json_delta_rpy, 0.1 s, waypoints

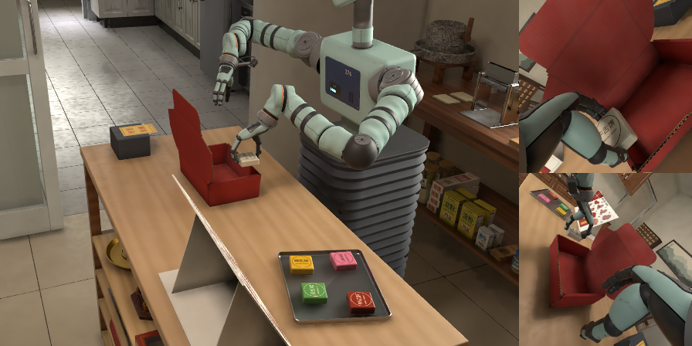R 429 -200 197, 13 12 -98, 73 66 18, 61, tips 13 3 105, 17 76 106, 3 77 105. L 490 87 130, 0 0 -100, -99 13 0, 52, tips 12 -7 104, 18 -71 106, 3 -71 105. Base. Camera 1242 1450 877, -45 -77 -46, -87 48 5

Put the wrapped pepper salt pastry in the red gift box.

{"right": {"position": {"x": -0.1, "y": 0.0, "z": 0.1}, "rotation": {"roll": 0.0, "pitch": -0.1, "yaw": 0.2}, "thumb": {"thumb_x": 0.1, "thumb_y": -0.3, "thumb_z": 0.0}, "index": {"index_x": 0.0, "index_y": 0.2, "index_z": 0.0}, "middle": {"middle_x": 0.0, "middle_y": -0.7, "middle_z": 0.0}}, "left": {"position": {"x": 6.0, "y": -101.6, "z": -2.3}, "rotation": {"roll": -0.3, "pitch": -0.3, "yaw": 2.5}, "grip": 0.46, "thumb": {"thumb_x": 0.1, "thumb_y": -11.0, "thumb_z": 0.2}, "index": {"index_x": -0.2, "index_y": 6.3, "index_z": -0.1}, "middle": {"middle_x": 0.0, "middle_y": 4.0, "middle_z": -0.2}}, "base": {"forward": -0.2, "left": -0.3, "turn_left": 0.0}}
